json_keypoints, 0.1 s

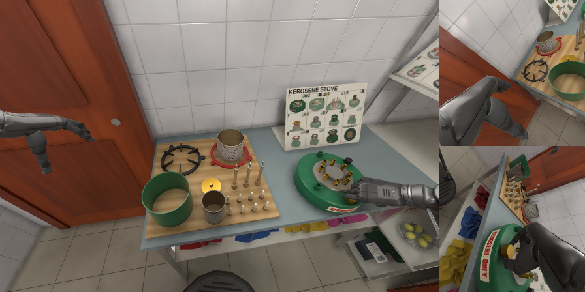R 394 -423 95, 45 -1 -89, 14 99 6, 17, tips 15 24 124, 16 68 125, 6 45 62, -10 43 56, -22 42 51. L 331 415 314, 1 0 -100, -97 26 -1, 96, tips 15 12 123, 21 -106 124, 4 -106 125, -13 -107 122, -28 -104 102. Base. Head 5 45. Camera 70 7 632, 70 6 -71, 9 -100 0
{"right": {"points": [339.3, -422.1, 201.7, 391.2, -441.8, 93.7, 396.3, -405.0, 95.9], "thumb": [15.2, 24.0, 124.3], "index": [15.5, 67.6, 125.0], "middle": [6.3, 44.9, 62.3], "ring": [-10.1, 43.1, 55.6], "little": [-21.9, 41.8, 50.9]}, "left": {"points": [330.6, 415.1, 433.7, 275.3, 430.2, 313.3, 387.4, 400.3, 314.0], "thumb": [15.0, 12.0, 123.1], "index": [21.1, -105.7, 124.2], "middle": [4.0, -106.2, 125.3], "ring": [-12.5, -106.9, 121.5], "little": [-28.1, -104.4, 102.2]}, "base": [0.0, 0.0, 0.000], "head": [0.087, 0.787]}

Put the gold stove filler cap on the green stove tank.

{"right": {"points": [338.7, -421.8, 200.0, 391.6, -434.2, 92.4, 394.6, -412.1, 93.7], "thumb": [15.3, 28.5, 123.7], "index": [16.0, 63.6, 124.5], "middle": [6.3, 44.9, 62.2], "ring": [-10.4, 42.5, 55.7], "little": [-21.3, 40.9, 51.6]}, "left": {"points": [330.4, 415.5, 433.7, 275.0, 430.3, 313.4, 387.1, 400.5, 314.0], "index": [21.1, -105.6, 124.2]}}
